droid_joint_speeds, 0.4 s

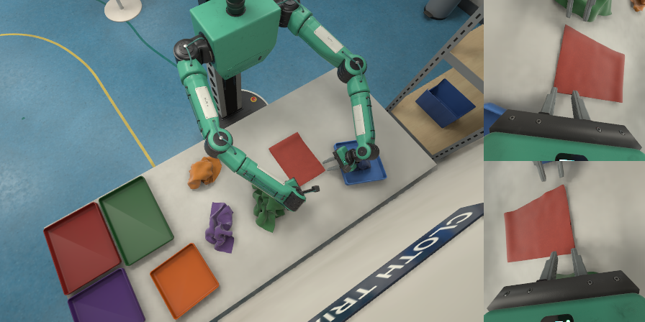R joints 83 15 -103 42 131 -81 -66, 726 -90 826, -31 47 -83, 94 1 -35, 28. L joints 81 16 -96 44 124 -82 -63, 726 95 827, -30 -47 -83, -94 -1 34, 30. Torso joints 590. Base. Camera 877 -464 2015, -31 17 -94, 52 85 -1

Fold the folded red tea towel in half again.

[0.24, 0.24, -0.09, 0.55, -0.07, 0.36, 0.14, 0.75, 0.22, 0.29, -0.06, 0.65, -0.14, 0.37, 0.22, 0.62, -0.002, 0.000, 0.000, 0.000]
